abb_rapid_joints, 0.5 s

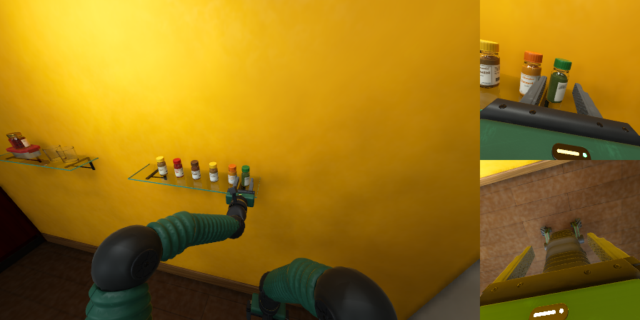R joints -23 35 6 122 -9 24 37, 381 -22 981, 0 0 -100, 0 -100 0, 110. L joints 16 29 34 108 22 -50 -31, 730 127 1357, 100 4 0, 4 -100 0, 55. Torso joints 780. Base. Head 12 28. Camera 124 20 1795, 86 18 -47, 21 -98 0
T_ROB_R: MoveAbsJ [-23.2,35.2,6.4,121.6,-9.5,23.7,37.1], vmax, fine, tool0;
T_ROB_R: g_MoveTo 110.0;
T_ROB_L: MoveAbsJ [15.5,29.0,33.6,108.0,21.9,-49.7,-30.8], vmax, fine, tool0;
T_ROB_L: g_MoveTo 55.4;
Set_torso [779.5];
Set_base [0.0,0.0,0.0];
Set_head [12.0,27.9];

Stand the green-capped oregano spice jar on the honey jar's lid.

T_ROB_L: MoveAbsJ [14.8,30.5,33.1,106.2,22.3,-49.7,-31.6], vmax, fine, tool0;
Set_head [12.2,28.0];
